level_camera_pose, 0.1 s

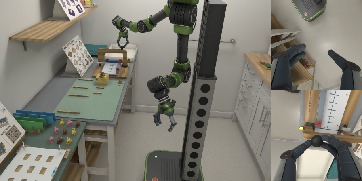R -105 723 2292, -10 99 -1, -98 -10 -19, 22, tips 0 -21 145, 12 19 147, -12 18 146. L 174 783 1115, 1 100 6, 72 4 -69, 59, tips 0 39 145, 12 -37 147, -12 -38 146. Base. Camera 949, 1 46 89, 100 -3 0
R474681823490599499402490481022t500500500i500500500m500500500 L543696529501600506572504431059t500500500i500500500m500500500 B500500500

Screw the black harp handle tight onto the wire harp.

R474681823490599501401490504009t500501500
